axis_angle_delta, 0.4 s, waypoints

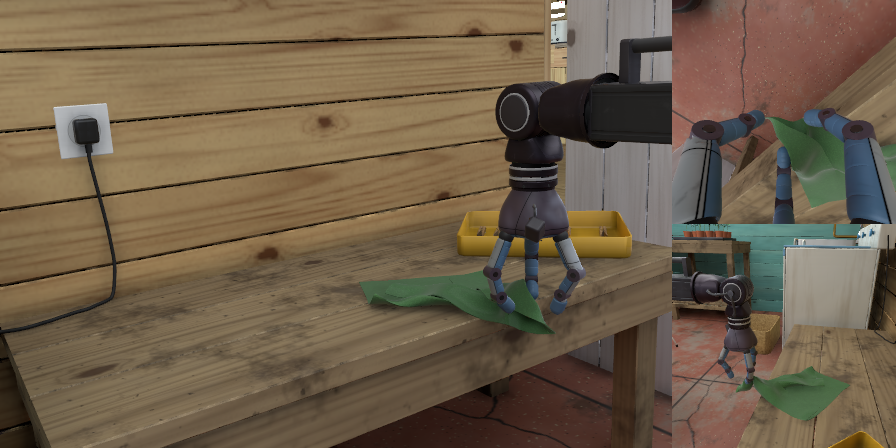R 509 479 458, 0 1 -100, 53 85 0, 52, tips 0 -34 147, 30 17 147, -29 17 146. Camera -368 528 762, 95 23 -22, 22 -97 -6

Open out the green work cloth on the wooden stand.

position: 0.0 0.0 1.7; gripper: 5.2; thumb: 0.0 -0.1 0.0; index: 0.0 0.0 0.0; middle: 0.0 0.0 0.0
